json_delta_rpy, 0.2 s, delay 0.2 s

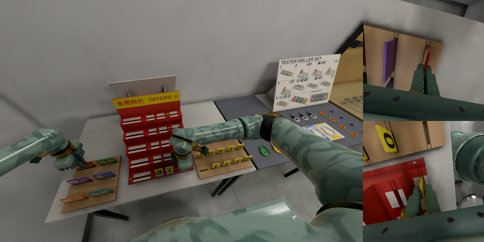R 338 -69 50, 1 0 -100, -100 0 -1, 13. L 443 378 40, 0 1 -100, 100 0 0, 4. Base. Camera 119 -17 590, 66 -15 -74, -22 -98 0

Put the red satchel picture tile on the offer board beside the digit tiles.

{"right": {"position": {"x": 0.4, "y": 0.1, "z": 11.4}}, "left": {"position": {"x": -4.8, "y": -4.7, "z": 21.4}, "grip": 0.00}}
